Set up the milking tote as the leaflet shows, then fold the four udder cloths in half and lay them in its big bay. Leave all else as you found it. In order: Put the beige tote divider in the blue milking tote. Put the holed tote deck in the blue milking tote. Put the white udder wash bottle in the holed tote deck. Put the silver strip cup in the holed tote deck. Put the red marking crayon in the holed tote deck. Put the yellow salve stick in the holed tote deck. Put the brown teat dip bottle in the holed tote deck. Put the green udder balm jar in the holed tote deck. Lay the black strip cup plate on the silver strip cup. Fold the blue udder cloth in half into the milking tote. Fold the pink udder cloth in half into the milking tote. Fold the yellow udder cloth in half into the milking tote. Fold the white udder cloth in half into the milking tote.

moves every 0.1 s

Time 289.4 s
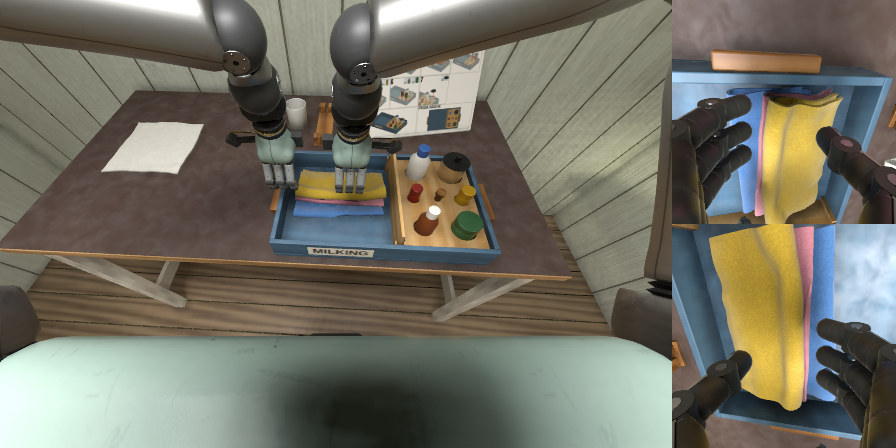C558 R508604353501598521495521402052t500464645i523534647m500534647r477534647e572503312 L470603355501598520506480598052t500536645i523466647m500466647r477466647e410506308 E500558

R473496509492500500500t500496500i500504500m500504500r500504500 L472496510492500501500t500504500i500496500m500496500r500496500
R472497509493500501500t500499500i500501500m500501500r500501500 L471497510492500501500t500501500i500499500m500499500r500499500
R472497509493500501500t500496500i500503500m500504500r500504500 L472497510493499500500t500504500i500497500m500496500r500497500
R473496509493500500500t500498500i500501500m500501500r500501500 L474497509493499500500t500502500i500499500m500499500r500499500
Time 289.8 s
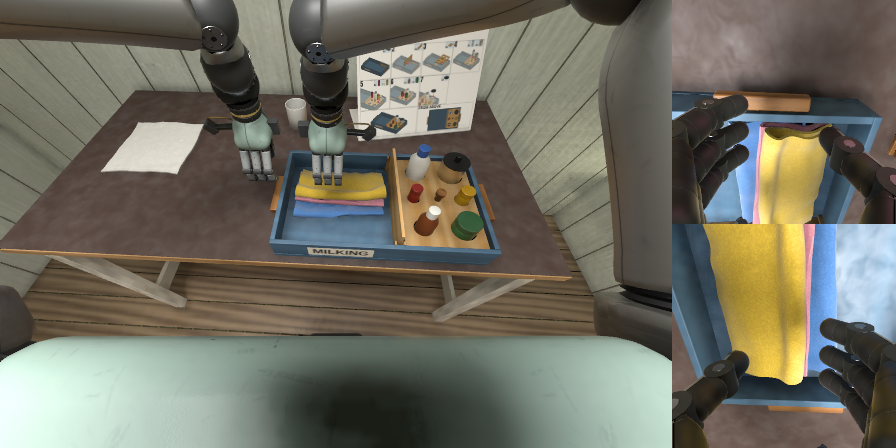C558 R496603357501600509495509401057t500462645i523536647m500537647r477537647e559506314 L458602359501600509505491599057t500538645i523464647m500463647r477464647e405507306 E500558

R473496509493500500500t500496500i500503500m500504500r500504500 L473496508493500501500t500504500i500497500m500496500r500497500
R474497509493500501500t500499500i500501500m500501500r500501500 L474497508493500501500t500501500i500499500m500499500r500499500
R481499506495500501500t500497500i500503500m500503500r500503500 L480498506494500501500t500503500i500497500m500497500r500497500
R488499504497500500500 L488498504496500501500
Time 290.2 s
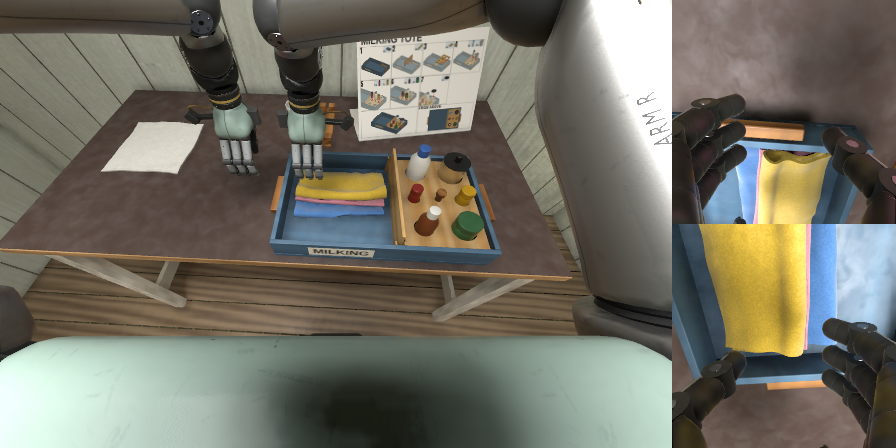C558 R486602360501600500495500400061t500460645i523538647m500539647r477539647e544509314 L448601362500600498505502600061t500540645i523462647m500461647r477462647e405508306 E500558

R495498501 L495498501
hold
R501499498500500501500
R501499499
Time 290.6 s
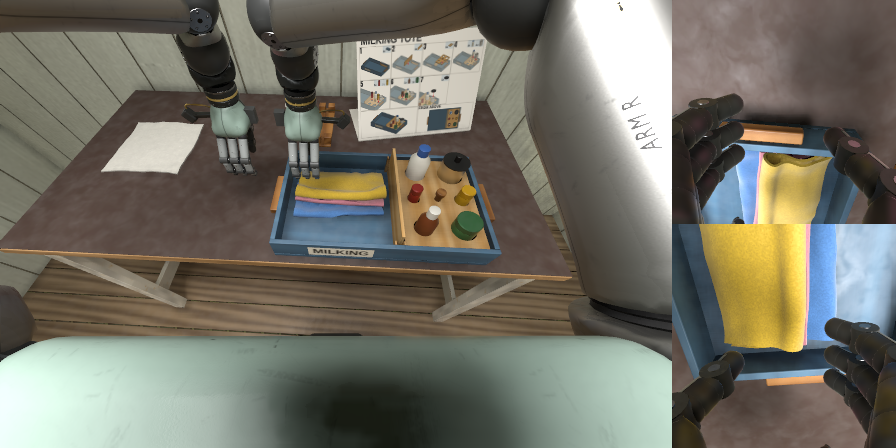C558 R484602360500600499495499400064t500459645i523540647m500540647r477540647e542510314 L447601363500600498505502600063t500541645i523460647m500460647r477460647e405508306 E500558

hold
hold
R502499499
L502499499
hold
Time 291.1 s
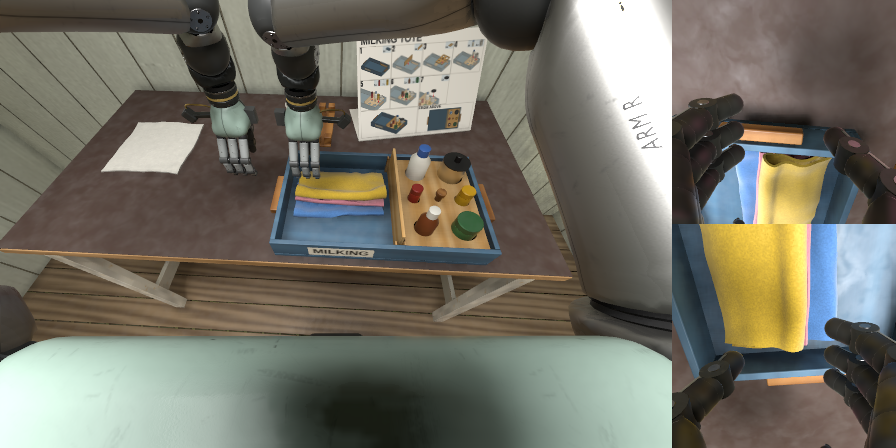C558 R485601361500600499495499400064t500459645i523540647m500540647r477540647e542510314 L447601363500600498505502600063t500541645i523460647m500460647r477460647e405508306 E500558

hold
hold
hold
B502504500
B505510500
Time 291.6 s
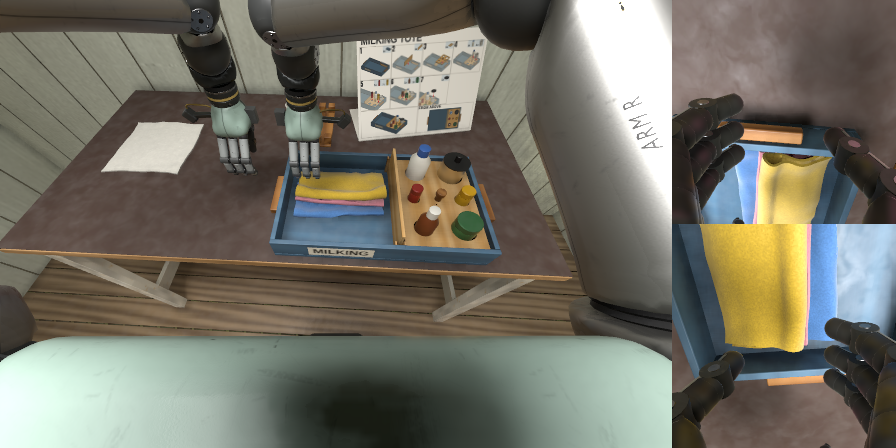C558 R484601361500600499495499400064t500459645i523540647m500540647r477540647e541510314 L447601363500600498505502600063t500541645i523460647m500460647r477460647e405508306 E500558

R500500499 B508518500
B511525500
B515532500
L498500499 B518538500
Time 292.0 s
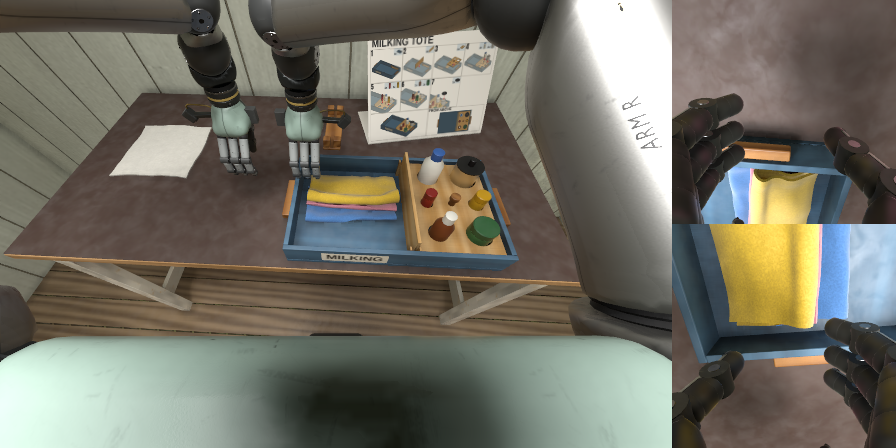C558 R485602361500600499495499400064t500459645i523540647m500540647r477540647e541510315 L447601363499600498505502600063t500541645i523460647m500460647r477460647e405508307 E500558

B521544500
B523549500
B525553501
B527558501
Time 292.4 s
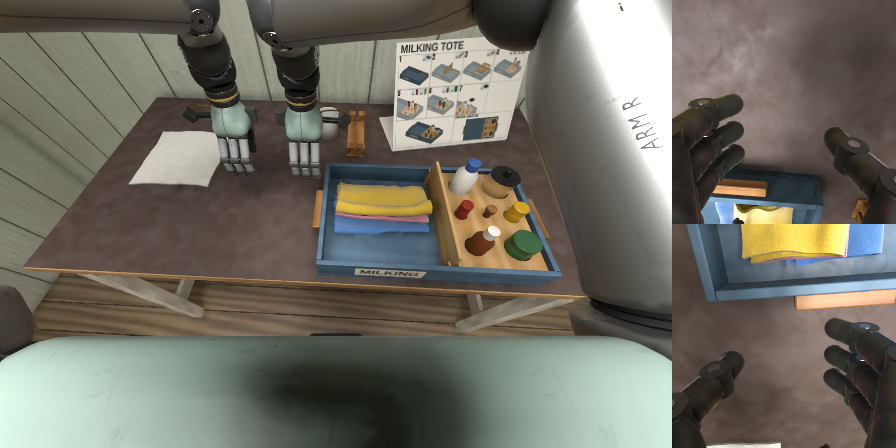C558 R485602361500600499495499400064t500459645i523540647m500540647r477540647e541510314 L447601363499600498505502600063t500541645i523460647m500460647r477460647e405508306 E500558

B528561500
B529563500
B530565500
B530563500
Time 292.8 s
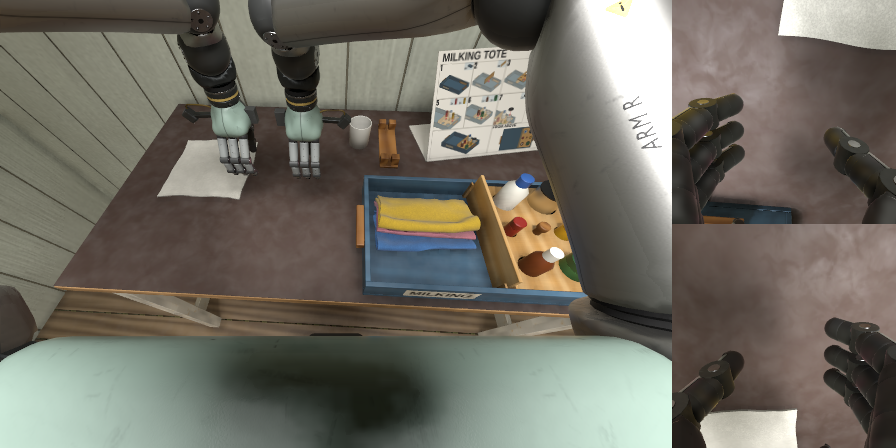C558 R485602361500600499495499400064t500459645i523540647m500540647r477540647e542510314 L447601363500600498505502600063t500541645i523460647m500460647r477460647e406508306 E500558

B530565500
B529564500
B528561500
B527558501
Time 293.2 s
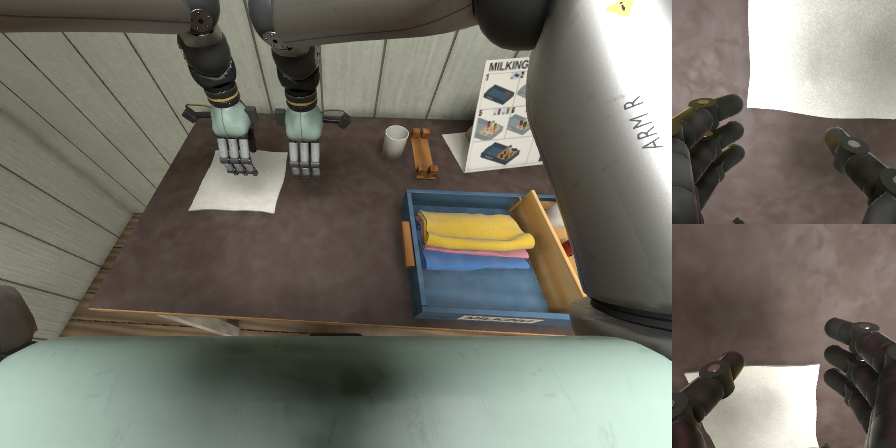C558 R485602361500600499495499400064t500459645i523540647m500540647r477540647e542510314 L447601363500600498505502600063t500541645i523460647m500460647r477460647e405508306 E500558

B525553501
B523548500
B521544500
B518539500
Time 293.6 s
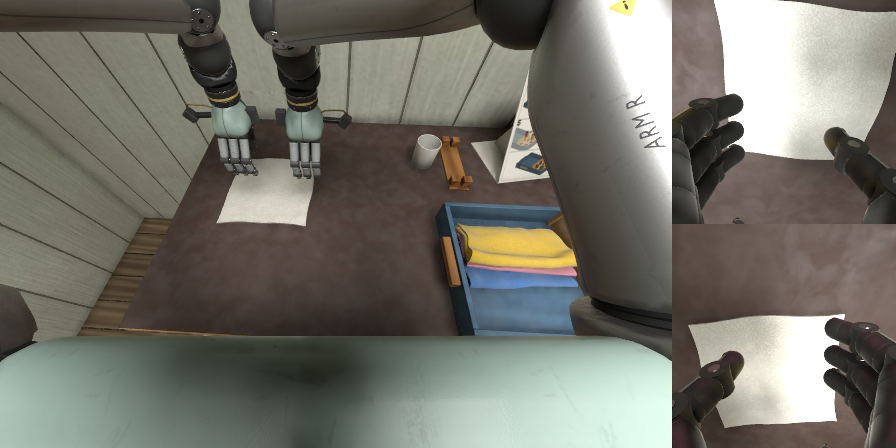C558 R485602360500600499495499400064t500459645i523540647m500540647r477540647e543510314 L448601363500600498505502600063t500541645i523460647m500460647r477460647e406508306 E500558

B515532500
B512525500
B509519500
B505511500
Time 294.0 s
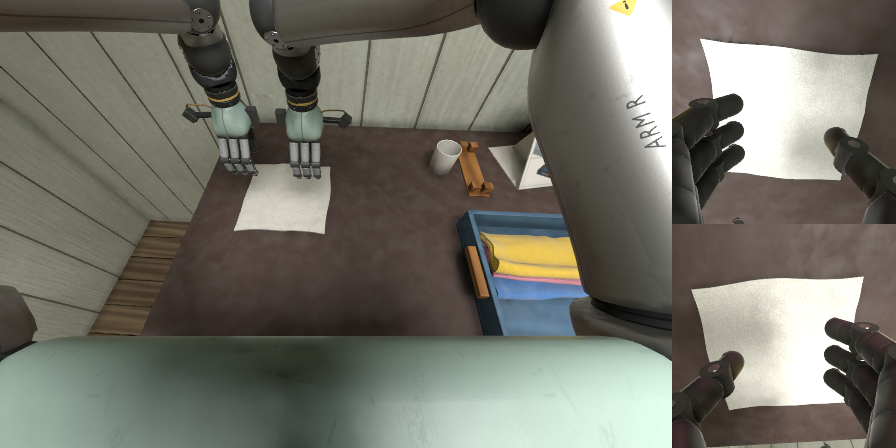C558 R485602360500600499495499400064t500459645i523540647m500540647r477540647e543510314 L448601363500600498505502600063t500541645i523460647m500460647r477460647e406507306 E500558

hold
hold
hold
hold
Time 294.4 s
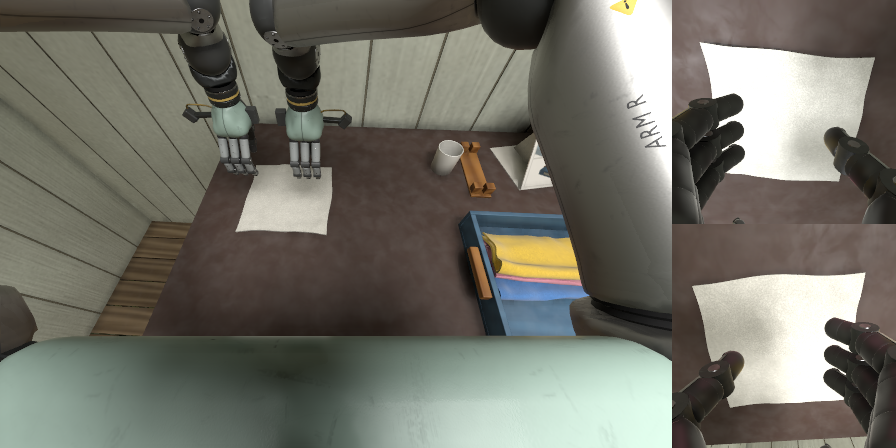C558 R485601361500600499495499400064t500459645i523540647m500540647r477540647e542510314 L447601363499600498505502600063t500541645i523460647m500460647r477460647e405508306 E500558

hold
R500506500 L500507499
R501513500 L501515499
R501524500 L501525500
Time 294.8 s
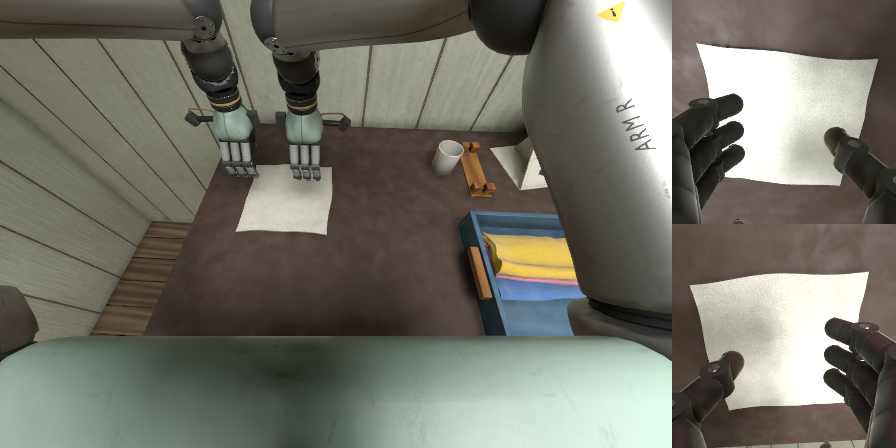C558 R485604361500600499495499400064t500459645i523540647m500540647r477540647e542512315 L447605363500600498505502600063t500541645i523460647m500460647r477460647e405509307 E500558

R500533500 L501531501
R499537501 L500536500
R499537501 L499537500
R499534501 L499535499e498527509
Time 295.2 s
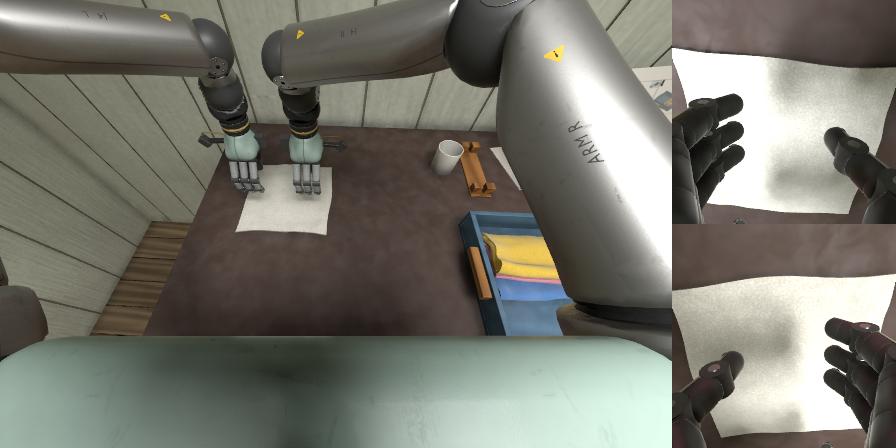C558 R484620362500600498495498400064t500459645i523540647m500540647r477540647e540521318 L447620363499600498505502600063t500541645i523460647m500460647r477460647e405518311 E500558

R499531501 L500532499501500499500e497527508
R500523500 L500523499e499520506
R501515499 L500514499e502511504
R502511498 L501510499
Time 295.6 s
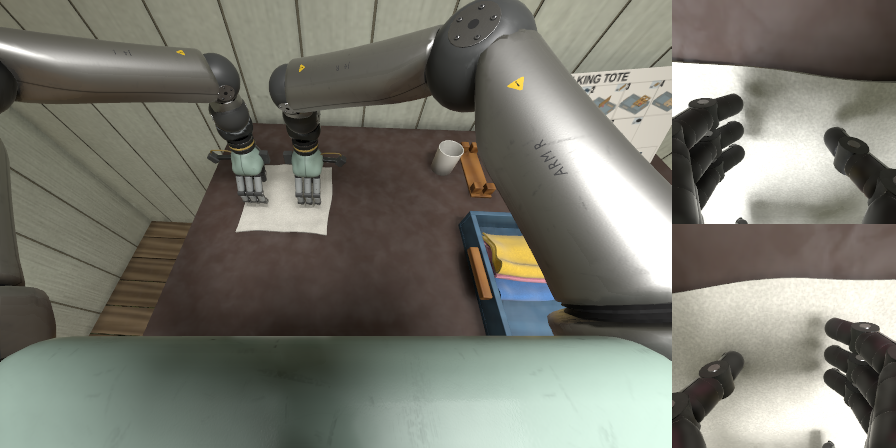C558 R484631362500600499495499400064t500459645i523540647m500540647r477540647e539528319 L446631363500600498505502600063t500541645i523460647m500460647r477460647e404526313 E500558

R502509498 L501509499
R501507499 L501507500
R501505499 L500504499
L500501499
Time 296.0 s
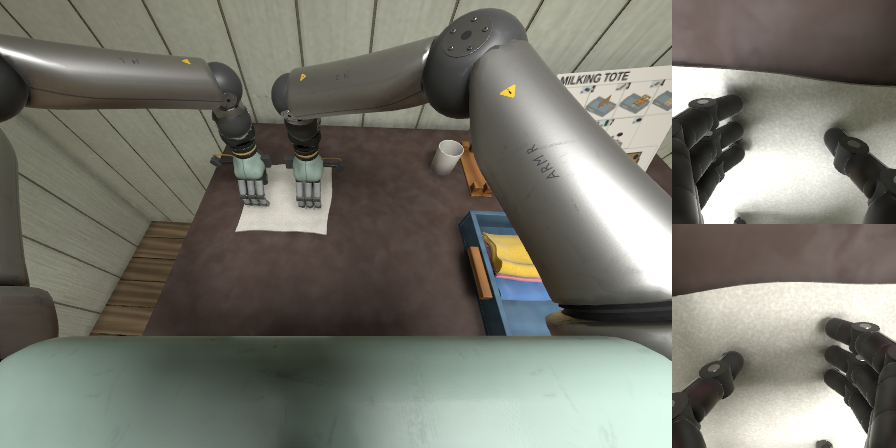C558 R484634362500600499495499400064t500459645i523540647m500540647r477540647e538530320 L446634364500600498505502600063t500541645i523460647m500460647r477460647e404528313 E500558

hold
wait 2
R501500499
R500501499 L500500499
hold
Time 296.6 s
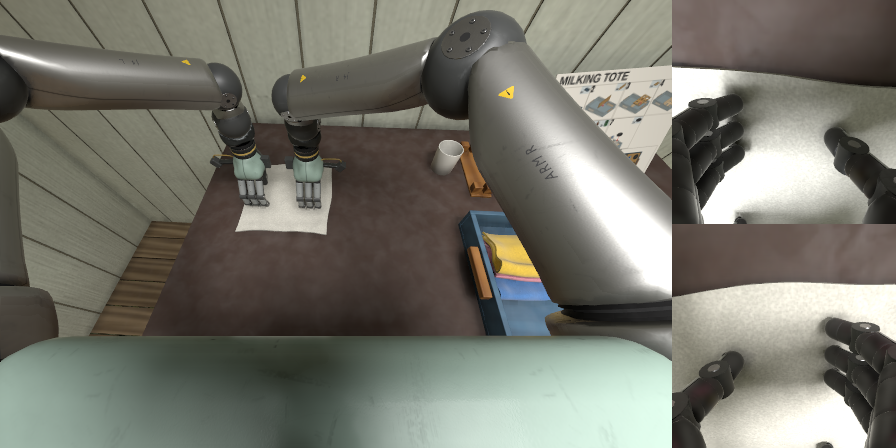C558 R483634362500600499495499400064t500458645i523540647m500540647r477540647e538531320 L446634364501600498505502600064t500542645i523460647m500460647r477460647e404528314 E500558

R501501498 L500501499
Rt500502500i500498500m500498500r500498500 Lt500498500i500502500m500502500r500502500
Rt500503500 Lt500497500
Rt500507499i500496500m500496500r500496500 Lt500492499i500504499m500504499r500504499
Rt500512498i500494499m500494499r500494499 Lt500488498i500506499m500506499r500506499
Rt500512498i500494499m500494499r500494499 Lt500488498i500506499m500506499r500506499
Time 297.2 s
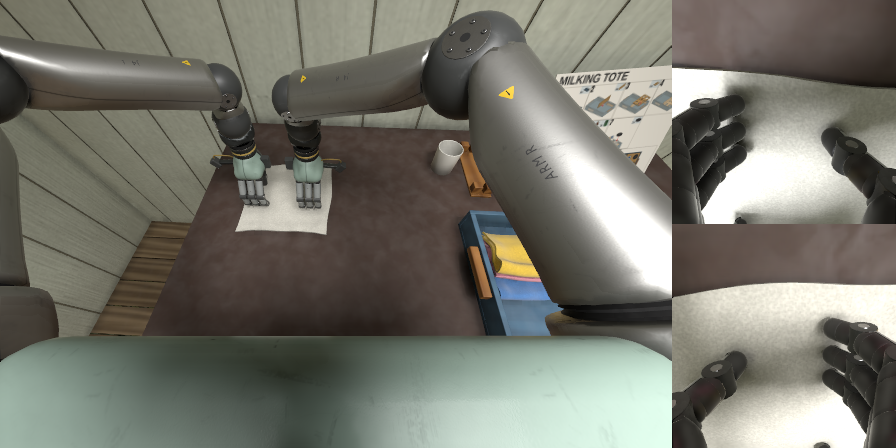C558 R484635362500600499495499400058t500463644i523538646m500538647r477538646e538531320 L446634364500600498505502600057t500538644i523463646m500463646r477463646e404528314 E500558

Rt500511498i500493499m500493499r500493499 Lt500489499i500507500m500506500r500506500
Rt500509499i500493500m500493500r500493500 Lt500491499i500507500m500507500r500506500
Ri500493500m500493500r500493500 L501500499t500492499i500507500m500507500r500506500
R501500500t500506500i500493500m500493500r500493500 Li500506500m500507500r500506500
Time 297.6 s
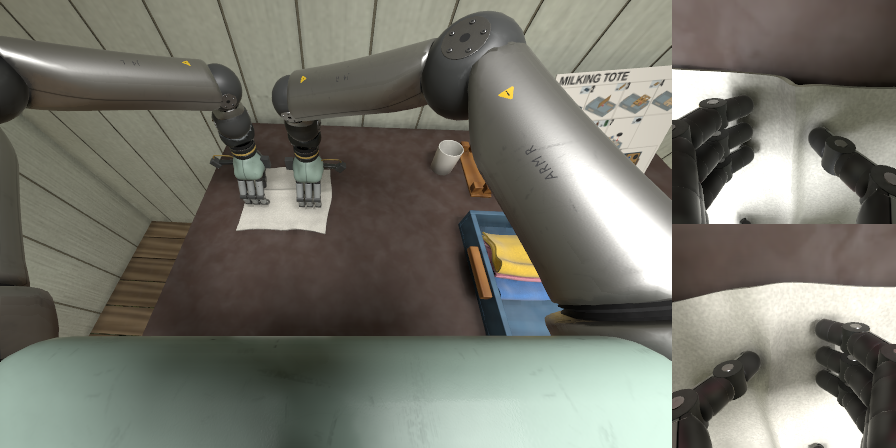C558 R483635362500600499496499400041t500473643i523531646m500532646r477532646e538531320 L446634364500600498505502600041t500528643i523469646m500468646r477469646e404528314 E500558

Rt500505500i500494500m500493500r500493500 Li500505500r500505500
Rt500502500m500495500r500495500 Lt500498501
Lt500500501
Rt500498501i500498500m500498500r500498500 Lt500501501i500502500r500501500
Rt500496501i500499500m500499500r500499500 Lt500503501i500501500m500501500
Rt500499501 Lt500501501
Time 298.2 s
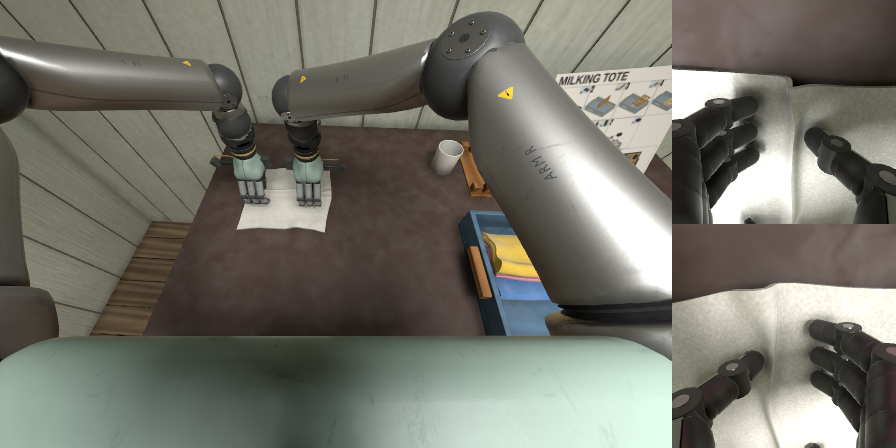C558 R483635362500600498496498400036t500475644i523527646m500528646r477528646e538531320 L446634364500600498505502600037t500526644i523472646m500471646r477473646e404528314 E500558

Rt500503500i500498500m500497500r500497500 Lt500496500i500502500m500503500r500502500
Rt500508498i500496499m500495499r500495499 Lt500492498i500505499m500505499r500504499
Rt500509498i500495499m500494499 Lt500490498i500506499m500506499r500505499
Rt500508498i500494499m500494499r500494499 Li500506499m500506499r500505499
Rt500506499m500494499r500495499 Lt500493498i500505499m500506499r500505499
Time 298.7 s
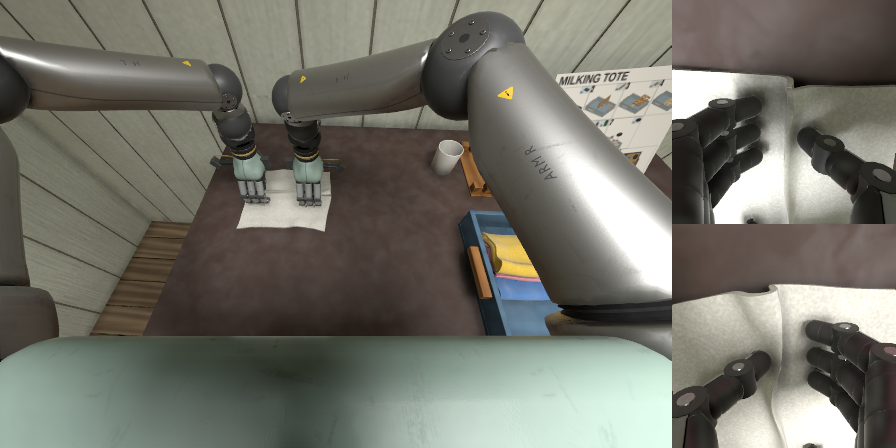C558 R483635362500600498496498400026t500482642i523524646m500525646r477525646e538531320 L446634364500600498505502600027t500519643i523475646m500474646r477477645e404528314 E500558

Ri500495499m500494499r500495499 Lt500495499i500505500r500505500
Rt500504499r500495499 Lt500495499i500505499m500506499
Ri500495500m500495500r500495500 Li500505500r500504500
Rt500503500 Lt500496499i500505499m500505499
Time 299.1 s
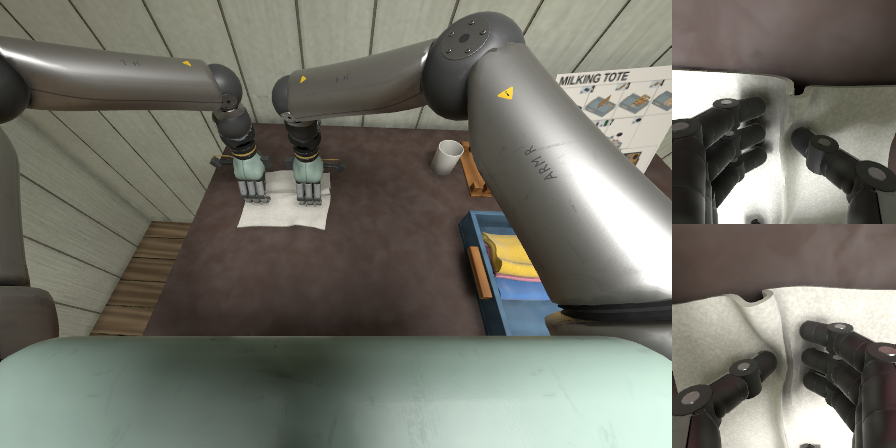C558 R483635362500600499496499400018t500486642i523520645m500521646r477521645e538531320 L446634364500600498505502600018t500514642i523478646m500478645r477480646e404528314 E500558

Rt500503500m500496500r500496500 Li500505499r500504499
Rt500503500i500496500m500495499r500496500 Lt500497500m500504500
Rt500503500m500495499r500496500 Lt500497500i500504500m500503500r500504500
Rt500503499i500496499m500495499r500496499 Li500504500m500503500r500503500
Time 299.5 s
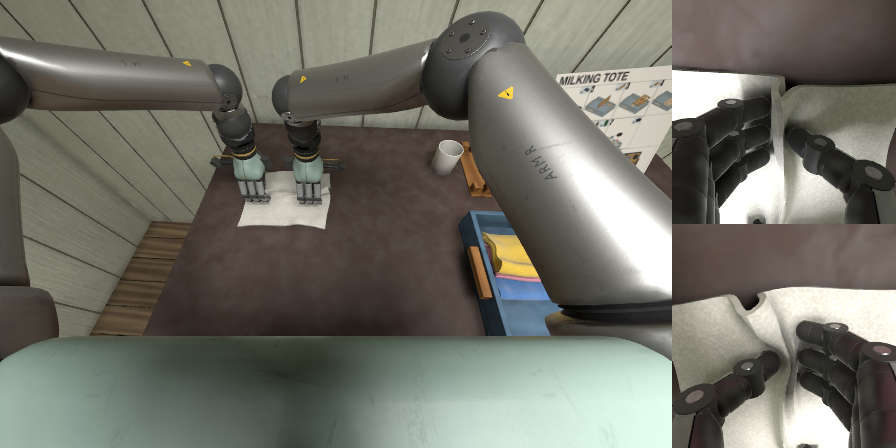C558 R483635362500600499495499400012t500489642i523518646m500519646r477519646e538531320 L446635364500600498505502600012t500512642i523481645m500482645r477483645e404528314 E500558

Rt500503499i500496499m500495499r500495499 Lt500497500i500504500m500503500r500504500
Rt500503499i500496499 Li500505499m500504499
Lt500497499r500504499
Rt500503500 Lt500497499i500505499
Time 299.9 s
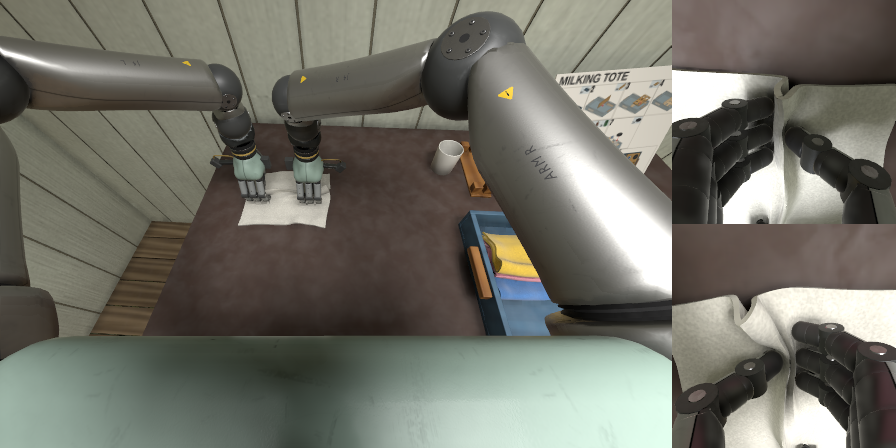C558 R484635362500600499495499400009t500490641i523515645m500516645r477516645e538531320 L446634364500600498505502600008t500510642i523484645m500484645r477485645e404528314 E500558

Ri500498500m500496500r500497500 Lt500497499m500504500r500503499
Ri500498500
Rt500503499i500497500m500495499 Lr500503500
Rt500504499r500497500 Lt500497499m500504499
Ri500497500m500495499 Li500502500
Rr500497499 Lt500497499i500502500m500504499r500503499
Rt500505499i500497500m500494499r500497499 Li500502500
Rt500505498i500497499r500496499 Lm500505499
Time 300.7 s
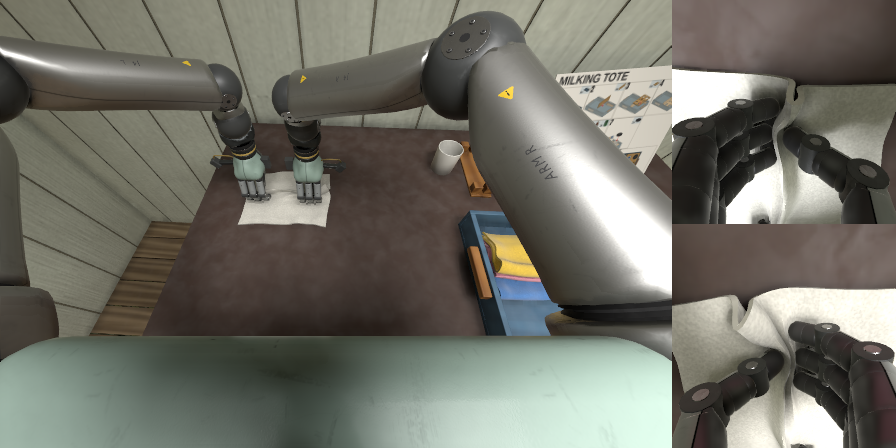C558 R483635362500600499495499400007t500491643i523512646m500516647r477513645e538531320 L446634364500600498505502600006t500508641i523488645m500484646r477489645e404528314 E500558

hold
Rt500505498i500497499m500493498 Lt500497500
Ri500497499 Li500502500
R501500499 L501499499t500496499
R501499500 L501498499m500506499r500502500
R500497500t500506498 L502497499i500503499
R500496499 L502496499t500496498m500506498r500503499
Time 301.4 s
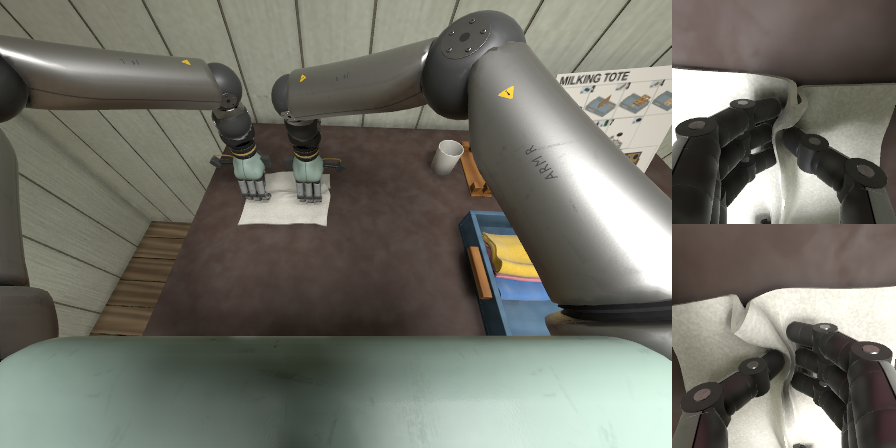C558 R483634362500600499495499400006t500491643i523511645m500515647r477511645e538531320 L446634364500600498505502600005t500508642i523489645m500485647r477489645e404528314 E500558

R500495498r500498499 L502495499m500506498r500503499
R500495498i500497499m500493498r500498499 L502494498t500495499
R500494499 L502494498
R500493499r500498500 L502494499r500501500
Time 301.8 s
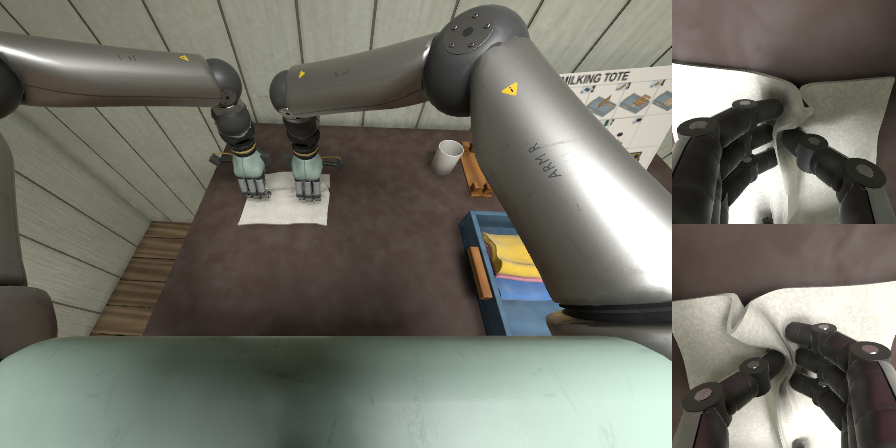C558 R483632362500600499495499400006t500492643i523510645m500515647r477510645e538529320 L447632364500600498505502600004t500507642i523490645m500485647r477491645e404527313 E500558

R500493499i500498500 L502493499t500495498i500502500m500507498r500502500
R500493499t500506497 L502492499
R500492498m500492498 L502491499
R500491498 L502491499t500495498
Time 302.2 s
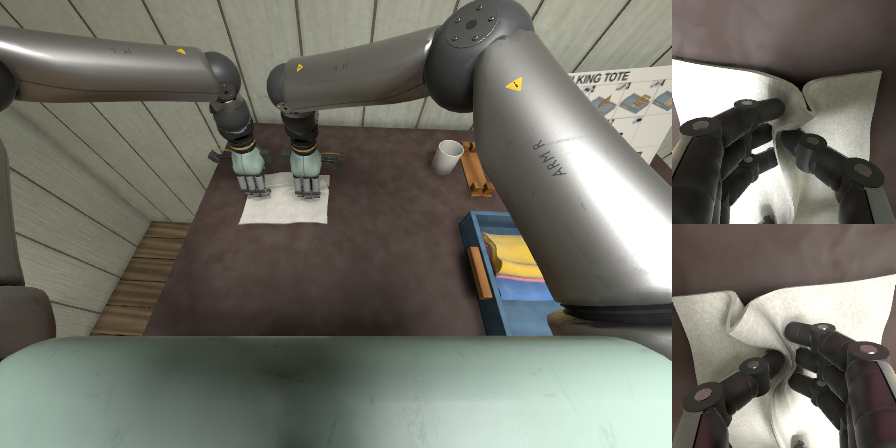C558 R482629362500600499495499400006t500492643i523510645m500515647r477509645e538528319 L447629364501600498505502600004t500507643i523492645m500485647r477492645e404525313 E500558

R501490499i500498499r500499500 L501490499
R501491499t500507497 L500491499i500501500
R501494498i500497499 L501494499r500502500
Lm500508498
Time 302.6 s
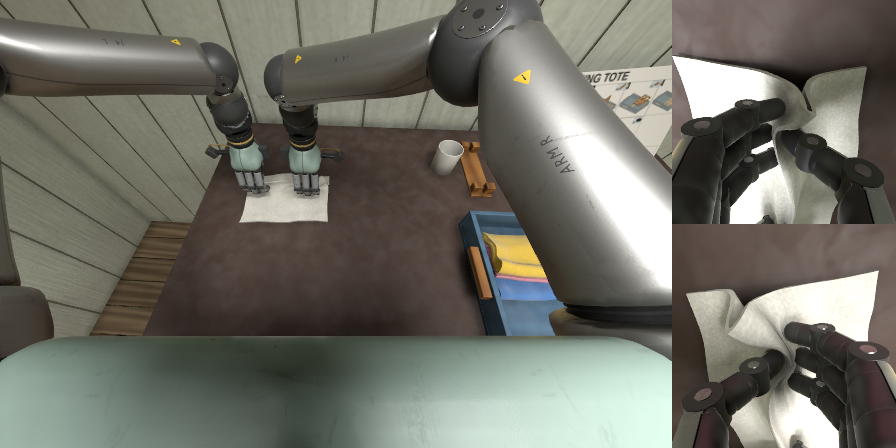C558 R482626362500600499495499400006t500492643i523509645m500515647r477509645e538526319 L447626364500600498505502600004t500507643i523492645m500485647r477492645e404523312 E500558

Rr500499499 L501499499t500494498
Lr500502499
Li500501499m500508497
R501495500r500499500 L501496499m500509497r500502499
R501491500 L501491499
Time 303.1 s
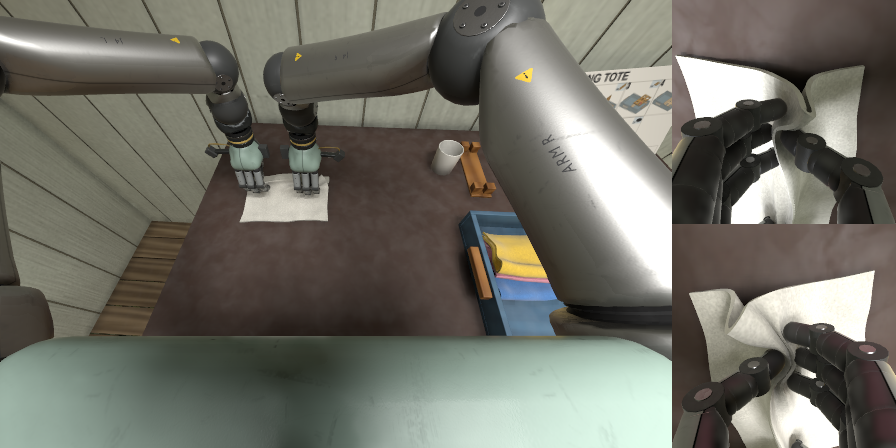C558 R482625362500600499495499400006t500492643i523509645m500515647r477508645e538525319 L447625364500600498505502600004t500506643i523493644m500485647r477493645e404523312 E500558

R501486500 L501485498t500494497i500501500
R502482499 L501480498
R502479499 L501478499
R502479499 L501479499501500501500
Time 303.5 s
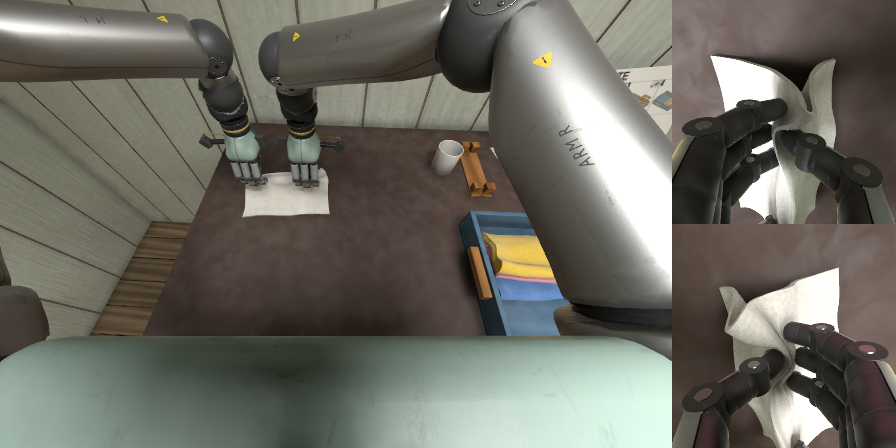C558 R483617362500600499495499400006t500492643i523509645m500515647r477508645e539521318 L447617364500600499505501600004t500506643i523493645m500485647r477493645e403520311 E500558

R502479498 L501479499
R501478498500501500500 L501478498
R501479499 L502479498
R502479498 L504480499
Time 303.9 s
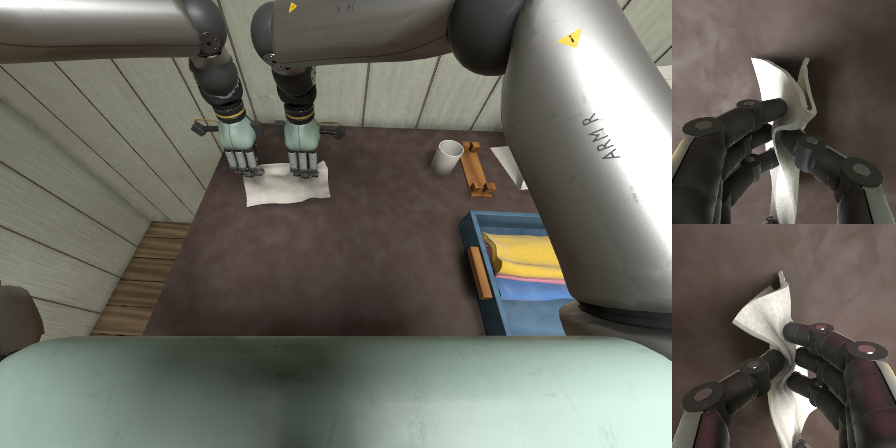C558 R483608362500600499495499400006t500492643i523508645m500515647r477508645e539516316 L448608363500600499505501600004t500506643i523493645m500485647r477493645e403515309 E500558

R506480498501500500500e503486495 L507480499e507489499
R509480498 L510480498501500500500e508488499
R514480496502500500500 L514481497503500500500
R517481495504500500500 L517482496504500500500
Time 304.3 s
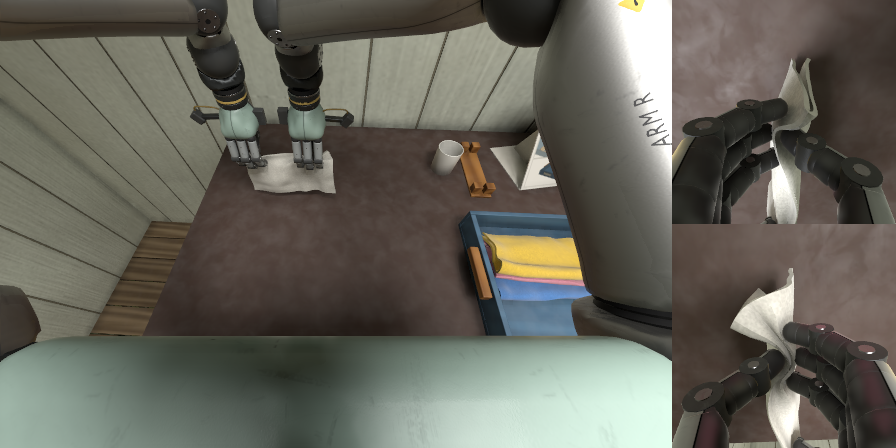C558 R487600361500600502495502400006t500492643i523508645m500515647r477508645e544510314 L452600363500600502505498600004t500506643i523493645m500485647r477493645e405510307 E500558

R520484495505500500500 L519484496505500500500
R522487495505500500500 L521487496505500500500
R523488496504500499500 L523488496505500500500
R522489495504500499500 L524488496505500500500e512489500
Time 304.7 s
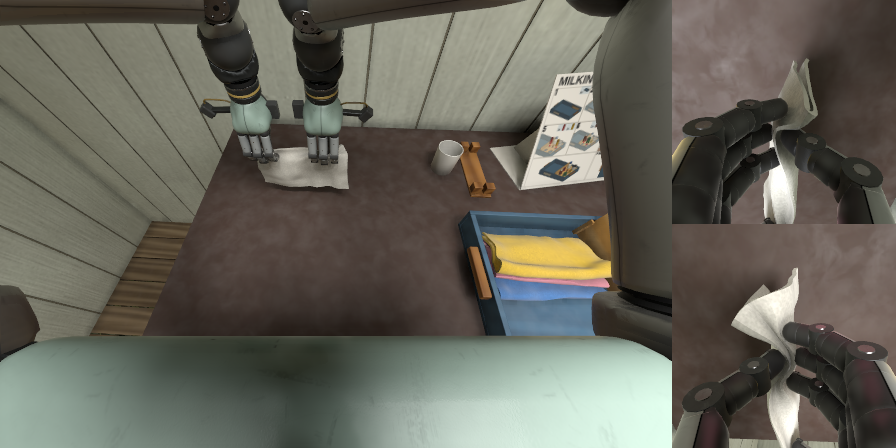C558 R496595360501600509495509401006t500492643i523508645m500515647r477508645e555504313 L461595362500600510505490599004t500506643i523494645m500485647r477493645e407507307 E500558

R522490495505500500500 L523488495504501500500e514484497
R523490494504500500500 L522488495504500500500e513487498
R524490495504501500500 L524488495505500499500e512491500
R524489496505501500500 L524489495505500499500
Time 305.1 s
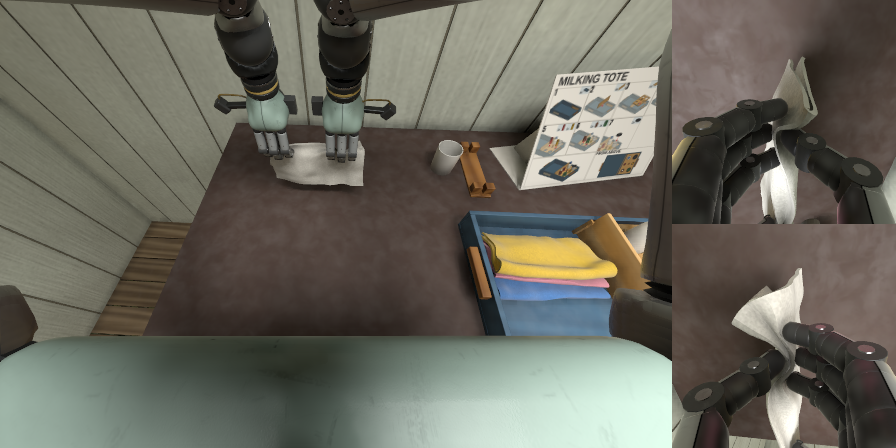C558 R506591359501599516494516401006t500492643i523508645m500515647r477508645e566500310 L471590360501599516505484598004t500507643i523494645m500485647r477493645e412501306 E500558

R523489495504500499500 L522490495504501500500
R523488495504500499500 L521489495504500500500
R522489495504500500500 L522489495505500499500
R521489496504500500500 L521490496505500499500
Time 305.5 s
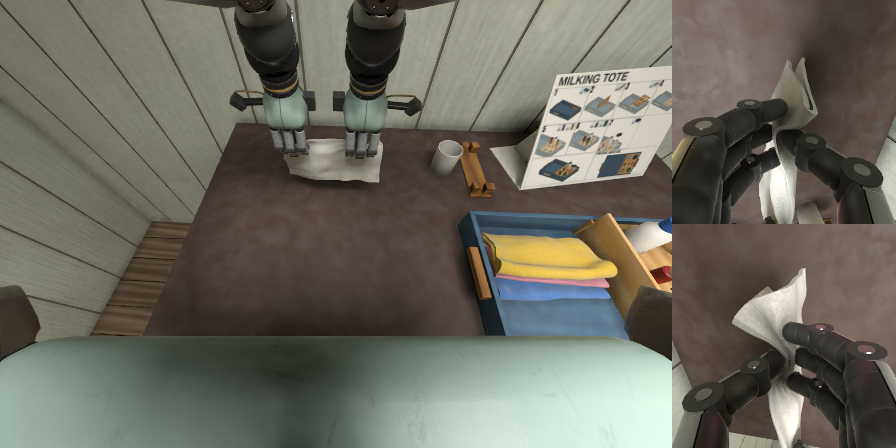C558 R515586357501597522494522403005t500492643i523508645m500515647r477508645e576496306 L480586359501597523505477597004t500507643i523494645m500485647r477493645e416499306 E500558

R517491496504500500500 L517491497504500500500
R512494497 L511494497502500500500
R505497498501500499500 L506497498
R501499499
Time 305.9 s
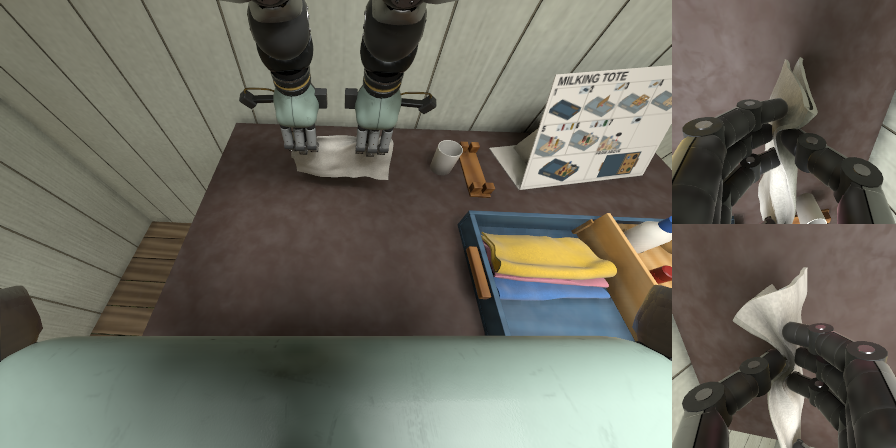C558 R519584357502597525494525403005t500492643i523508645m500515647r477508645e581495304 L485584358501597525506475597004t500507643i523494644m500485647r477493645e420497306 E500558

hold
L499499499
hold
hold
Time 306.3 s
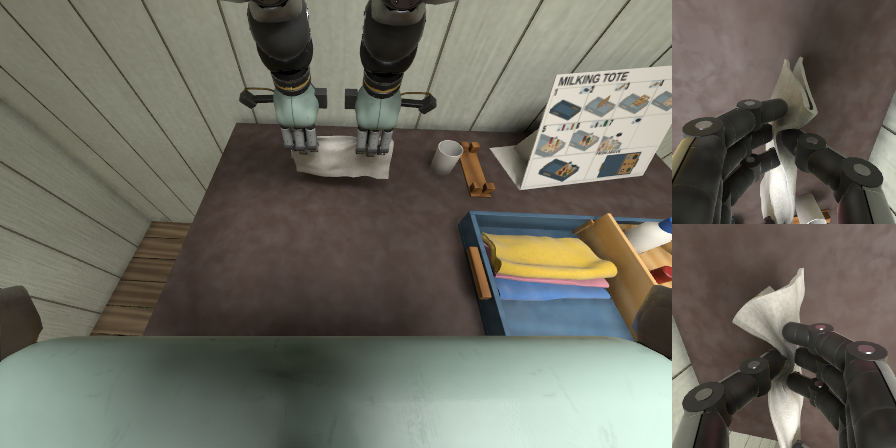C558 R520584357502597525494525403005t500492643i523508645m500515647r477508645e581495304 L484584358501597525506475597004t500507643i523494644m500485647r477493645e420497306 E500558

hold
L500498499
hold
hold
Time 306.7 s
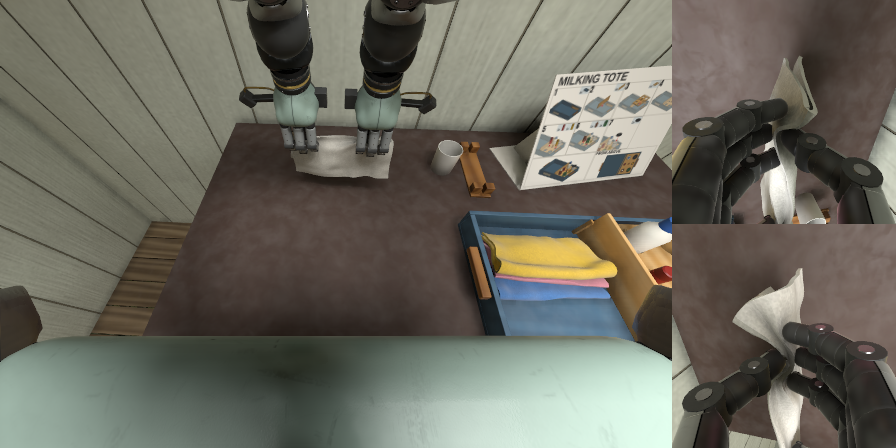C558 R520584357502597525494525403005t500492643i523508645m500515647r477508645e581495304 L485584358501597525506475597004t500507643i523494644m500485647r477493645e420497306 E500558

hold
hold
hold
hold
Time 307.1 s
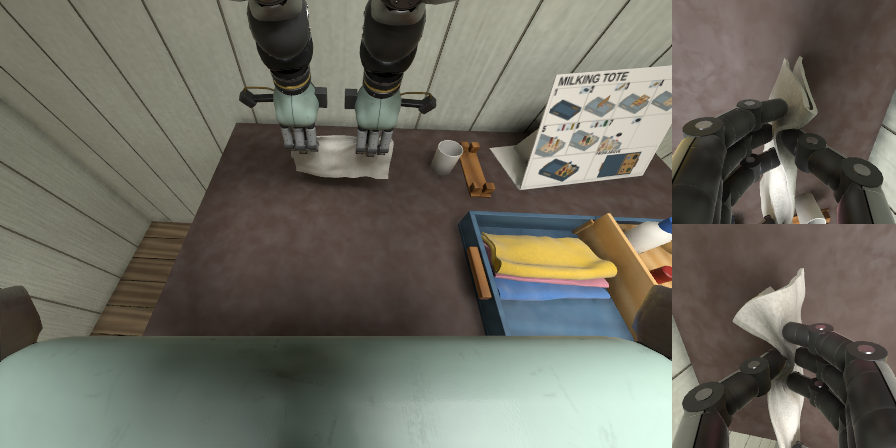C558 R520584357502597525494525403005t500492643i523508645m500515647r477508645e581495304 L485584358501597525506475597004t500507643i523494644m500485647r477493645e420497306 E500558

hold
hold
B499498500
B497493500
L500499498 B494487500
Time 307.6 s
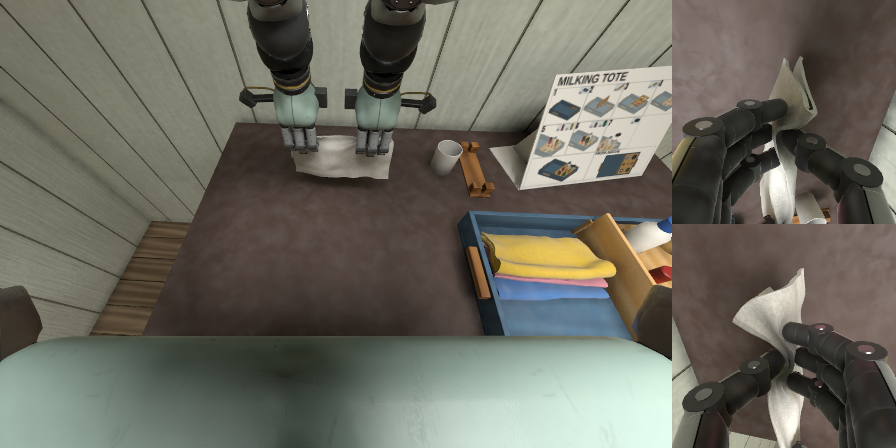C558 R520584356502597525494525403005t500492643i523508645m500515647r477508645e582495304 L485584358502597525505475597004t500507643i523494644m500485647r477493645e421497306 E500558

R502499498501500501500 B490479500
L503498498501500501500 B487472500
B484465501
B482460501
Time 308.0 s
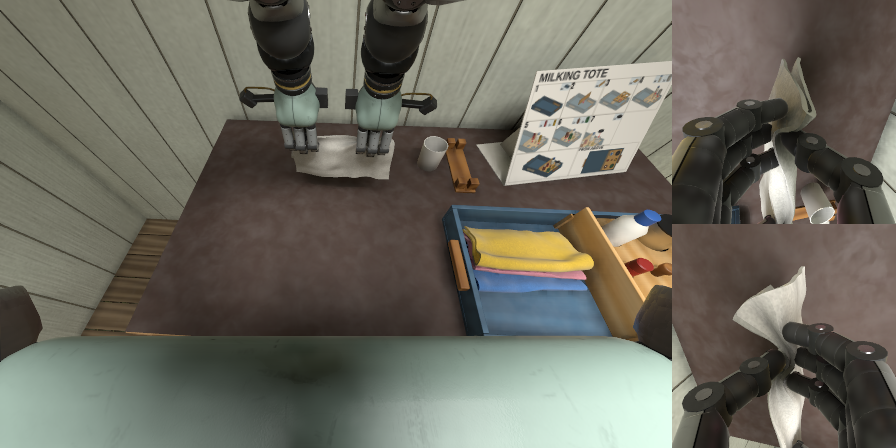C558 R520584356501597526494526404005t500492643i523508645m500515647r477508645e582495304 L485584358501597526506474596004t500507643i523494644m500485647r477493645e421497306 E500558

L500500499 B479454500
B477449500
B475445501
B473441501
